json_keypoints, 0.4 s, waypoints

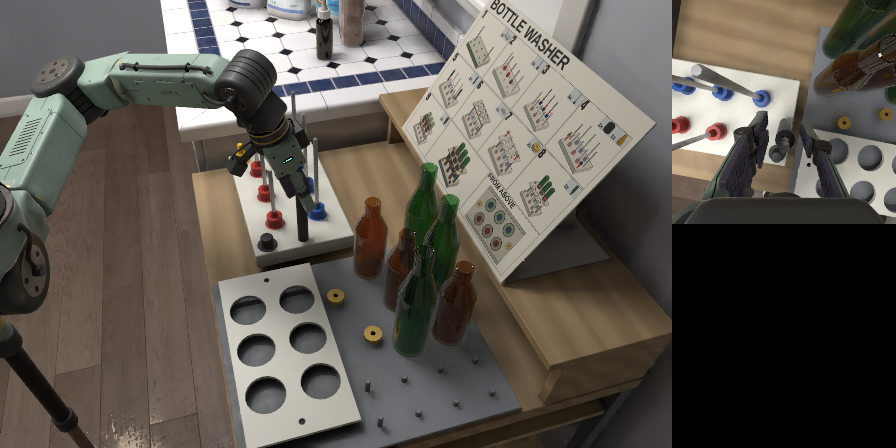R 668 140 948, 30 5 -95, 19 -98 0, 40. Base. Camera 526 -566 1582, 20 68 -70, 96 -27 1
{"arm": {"points": [632.3, 133.8, 1062.0, 662.6, 169.9, 947.6, 673.9, 110.6, 947.8]}, "base": [0.0, 0.0, 0.000]}

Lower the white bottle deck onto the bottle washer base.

{"arm": {"points": [631.4, 128.1, 1132.1, 660.5, 164.2, 1017.4, 671.4, 104.9, 1017.4]}, "base": [0.1, 0.0, 0.000]}
